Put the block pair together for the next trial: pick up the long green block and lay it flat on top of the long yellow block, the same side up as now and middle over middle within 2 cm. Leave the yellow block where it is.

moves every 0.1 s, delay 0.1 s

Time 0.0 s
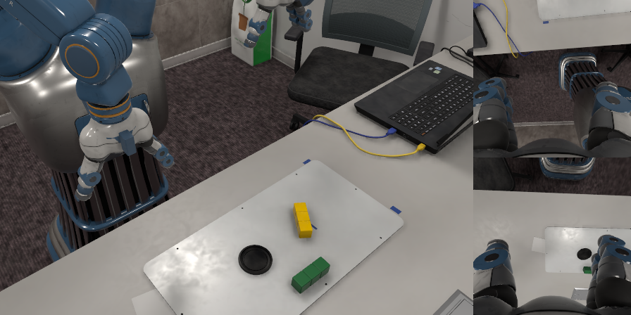C542 R457618375500600500577500564115t500428616i515570617m485570617e397519397 L521595461500600500423500436115t500572616i515429617m485429617e477502512

hold
R500502500 L500502500
R500508500e500508500 L500508500e500508500
R500516500e499516500 L500516501e499517501
R500522501e500522500 L500522501e500522500
R500526501e502523499 L500526500e502522498
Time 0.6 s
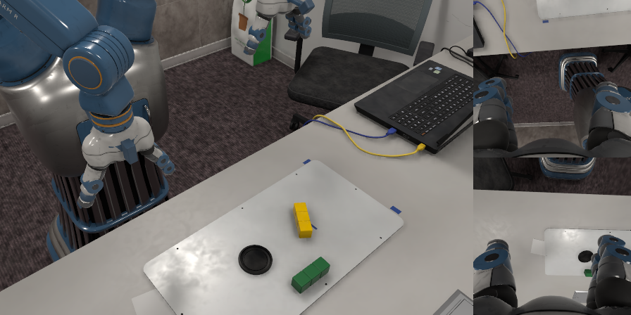C542 R457624375500600500577500564115t500428616i515570617m485570617e398525396 L521602462500600500423500436115t500572616i515429617m485429617e477508512

R499524500e501522499 L500524500e502521499
R499520500e500520500 L500520500e500520500
R500518500e500520500 L499519500e499520500
R500519501e500520500 L499519500e499520500
R500521500e500520500 L500520500e500520500
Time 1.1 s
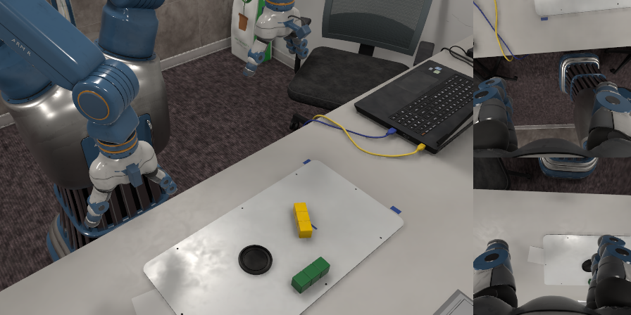C542 R457635375500600500577500564115t500428616i515570617m485570617e398534396 L521613461500600500423500436115t500572616i515429617m485429617e478517511

R500519500e500520500 L500519500e500520501
R500514500e498518502 L500515501e498519502
R499507500e497511502 L500507501e497513502
hold
hold
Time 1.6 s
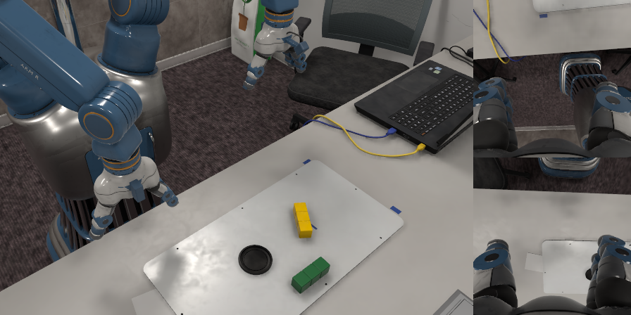C542 R457643375500600500577500564115t500428616i515570617m485570617e397544397 L521620462500600500423500436115t500572616i515429617m485429617e477527512

hold
hold
R500500501 L501502490499500499500t500499500i500502500m500502500
L502504477497500497500t500493500i500507500m500507500
L504508462497500497500t500491501i500507501m500507501
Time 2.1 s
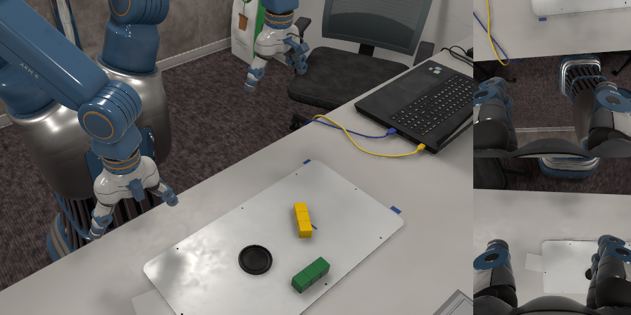C542 R457643376500600500577500564115t500428616i515570617m485570617e397544397 L522620459501600499424500436115t500571616i515431618m485431618e477527511

L506510452497500497500t500493503i500505502m500505502
L507511447496500497500t500500499i500500499m500500499
L506511446496500497500t500498499i500503499m500503499
L506511447496500496500t500499498i500502499m500502499
L506511447496500496500t500497499i500503499m500503499
